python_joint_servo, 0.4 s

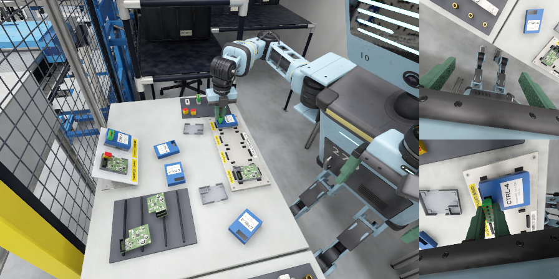R joints 105 104 -72 131 -84 92 -46, 304 -469 71, -1 0 -100, -96 29 1, 14. L joints 143 27 -69 111 123 -110 94, 354 92 297, 0 0 -100, 0 -100 0, 110. Torso joints 379. Base. Camera 699 112 624, -37 -61 -70, -87 49 3
right.servo_j([1.834, 1.817, -1.261, 2.280, -1.472, 1.601, -0.799])
right.gripper.move(0.014)
left.servo_j([2.493, 0.466, -1.201, 1.931, 2.148, -1.919, 1.640])
left.gripper.move(0.110)
torso.move(0.379)
base.move(0.000, 0.000, 0.000)

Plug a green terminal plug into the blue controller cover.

right.servo_j([1.807, 1.818, -1.292, 2.281, -1.504, 1.553, -0.801])
right.gripper.move(0.007)
left.servo_j([2.493, 0.465, -1.201, 1.929, 2.147, -1.919, 1.639])
